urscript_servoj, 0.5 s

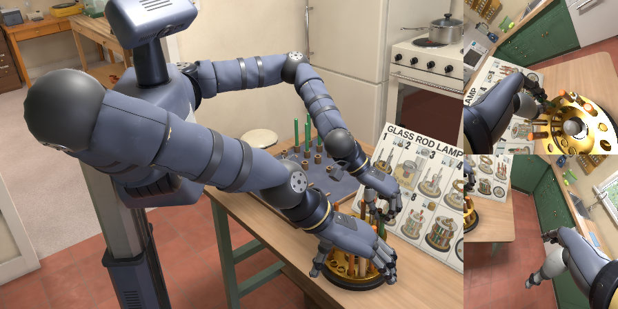R joints 6 134 -21 133 84 -22 51, 414 -372 340, 0 0 -100, 100 0 0, 96, tips 15 -12 123, 21 106 124, 4 106 125, -13 107 122, -28 104 102. L joints 89 18 -110 95 -135 51 -106, 569 -34 175, 6 -1 -100, -90 43 -6, 6, tips 15 -35 124, 23 -55 125, 7 -56 125, -10 -43 56, -22 -42 51. Torso joints 785. Base. Camera 287 -917 892, -8 87 -49, 99 3 -11
servoj([0.1021, 2.3457, -0.3737, 2.3191, 1.4667, -0.3921, 0.8945]) # right
rq_move(0) # right
set_thumb([0.015, -0.012, 0.123]) # right
set_index([0.021, 0.106, 0.124]) # right
set_middle([0.004, 0.106, 0.125]) # right
set_ring([-0.013, 0.107, 0.122]) # right
set_little([-0.028, 0.104, 0.102]) # right
servoj([1.5496, 0.3088, -1.9174, 1.6580, -2.3532, 0.8982, -1.8556]) # left
rq_move(240) # left
set_thumb([0.015, -0.035, 0.124]) # left
set_index([0.023, -0.055, 0.125]) # left
set_middle([0.007, -0.056, 0.125]) # left
set_ring([-0.010, -0.043, 0.056]) # left
set_little([-0.022, -0.042, 0.051]) # left
set_torso([0.785])
set_base([0.000, 0.000, 0.0000])

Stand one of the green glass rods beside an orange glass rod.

rq_move(198) # left
set_thumb([0.015, -0.025, 0.124]) # left
set_index([0.023, -0.067, 0.125]) # left
set_middle([0.007, -0.068, 0.125]) # left
set_ring([-0.010, -0.042, 0.058]) # left
set_little([-0.022, -0.041, 0.052]) # left
set_base([0.000, 0.000, -0.0001])
